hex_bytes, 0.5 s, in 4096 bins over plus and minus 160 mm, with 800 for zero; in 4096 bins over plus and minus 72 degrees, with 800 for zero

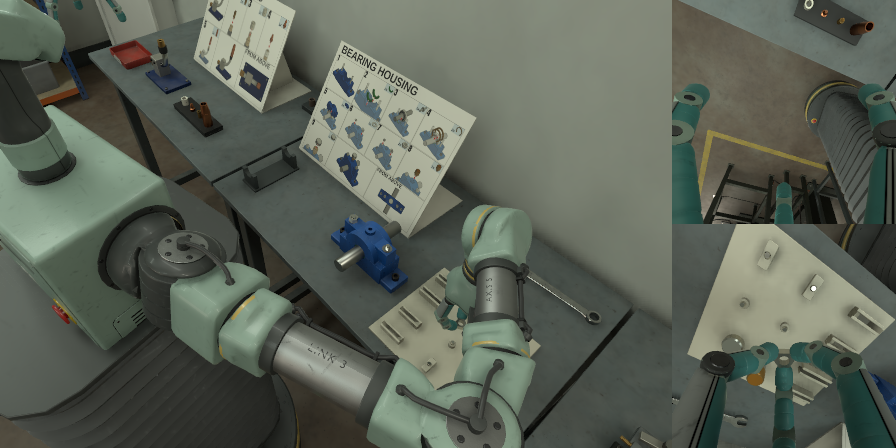R 222 708 400, 1 100 0, -68 0 74, 14, tips 0 -15 147, 13 8 147, -14 8 146. L -584 467 1064, 0 100 0, 100 0 4, 142, tips 0 82 147, 71 -41 147, -71 -41 147. Base. Camera 792, 0 75 67, 100 0 0

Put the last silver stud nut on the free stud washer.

7AC9606667FB7F93CBE9F8007ED8058198098057F78067FE800800800800800800000800800800800800800800800800800800800
